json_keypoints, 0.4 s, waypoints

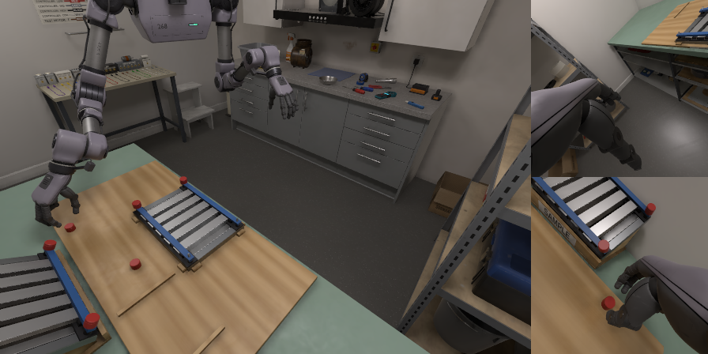R 447 -555 65, 1 0 -100, 50 -87 1, 42, tips 16 18 124, 23 75 126, 5 75 125, -11 40 66, -27 37 59. L 410 260 214, 0 0 -100, -100 0 0, 96, tips 15 12 123, 26 -105 124, 5 -106 125, -16 -106 122, -40 -102 103. Base. Camera 1237 -365 634, -66 45 -60, 55 83 2
{"right": {"points": [446.0, -554.4, 185.1, 431.6, -527.8, 64.9, 462.1, -581.3, 65.3], "thumb": [15.6, 18.2, 123.9], "index": [23.0, 74.8, 125.6], "middle": [5.0, 74.7, 125.4], "ring": [-11.3, 40.1, 65.8], "little": [-27.0, 37.5, 59.3]}, "left": {"points": [409.8, 260.3, 333.6, 351.8, 260.4, 213.6, 467.8, 260.4, 213.6], "thumb": [15.0, 12.0, 123.1], "index": [25.9, -105.4, 124.4], "middle": [5.0, -106.2, 125.3], "ring": [-16.1, -106.3, 121.7], "little": [-39.7, -102.0, 103.2]}, "base": [0.0, 0.0, 0.000]}

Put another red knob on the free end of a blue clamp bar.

{"right": {"points": [448.3, -556.6, 149.6, 433.2, -529.9, 29.6, 463.8, -583.4, 29.7], "thumb": [15.5, 18.2, 123.9], "index": [23.4, 75.5, 125.7], "middle": [5.0, 74.5, 125.3], "ring": [-11.4, 40.1, 65.9], "little": [-27.1, 37.5, 59.0]}, "left": {"points": [409.8, 260.1, 333.6, 351.8, 260.1, 213.6, 467.8, 260.1, 213.6], "thumb": [15.0, 11.9, 123.1]}, "base": [-0.1, 0.0, 0.000]}
